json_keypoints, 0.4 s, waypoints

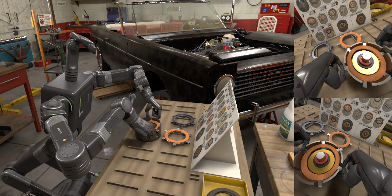R 462 -131 51, -10 36 -93, 97 -15 -17, 0, tips 14 41 106, 19 52 107, 7 44 68, -10 41 61, -21 40 55. L 486 26 50, -20 -31 -93, -98 15 16, 0, tips 17 -42 106, 19 -50 107, 7 -43 69, -10 -41 61, -21 -41 55. Base. Camera 589 -1014 642, -11 91 -40, 99 11 -3
{"right": {"points": [474.6, -174.7, 162.3, 452.7, -129.8, 52.7, 472.2, -132.8, 49.4], "thumb": [14.2, 41.4, 105.9], "index": [19.1, 52.1, 107.3], "middle": [6.5, 43.6, 68.1], "ring": [-9.7, 41.1, 60.6], "little": [-21.3, 40.3, 55.4]}, "left": {"points": [509.9, 63.1, 161.6, 476.4, 27.3, 51.7, 495.9, 24.2, 48.6], "thumb": [16.7, -42.0, 106.1], "index": [19.4, -50.3, 107.2], "middle": [6.6, -43.4, 68.5], "ring": [-9.8, -40.9, 60.6], "little": [-21.0, -40.6, 54.7]}, "base": [0.0, 0.0, 0.000]}

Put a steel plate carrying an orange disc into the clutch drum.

{"right": {"points": [473.6, -172.6, 156.2, 451.8, -127.6, 46.6, 471.4, -130.6, 43.4], "thumb": [17.5, 42.2, 105.4], "index": [18.8, 51.9, 107.1], "middle": [6.4, 43.6, 68.7], "ring": [-9.8, 40.4, 61.3], "little": [-21.4, 40.2, 56.0]}, "left": {"points": [509.0, 61.7, 155.6, 475.5, 25.9, 45.7, 495.0, 22.8, 42.5], "thumb": [17.4, -43.3, 105.4], "index": [19.7, -48.8, 106.5], "middle": [6.6, -43.4, 68.4], "ring": [-9.8, -40.9, 60.5], "little": [-20.9, -40.7, 54.6]}, "base": [0.0, -0.1, 0.000]}
